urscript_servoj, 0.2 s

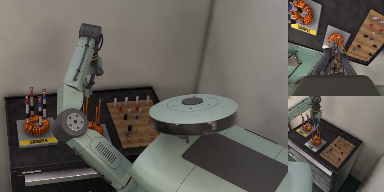R joints -24 123 68 77 -121 -115 -47, 661 -189 202, 0 0 -100, -34 -94 0, 7. Torso joints 619. Base. Camera -288 1022 1244, 41 -72 -56, -83 -56 10
servoj([-0.4249, 2.1504, 1.1845, 1.3510, -2.1093, -2.0099, -0.8179])
rq_move(241)
set_torso([0.619])
set_base([0.000, 0.000, 0.0000])

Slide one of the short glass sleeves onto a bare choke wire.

servoj([-0.4247, 2.1438, 1.1876, 1.3580, -2.1047, -2.0035, -0.8201])
rq_move(255)
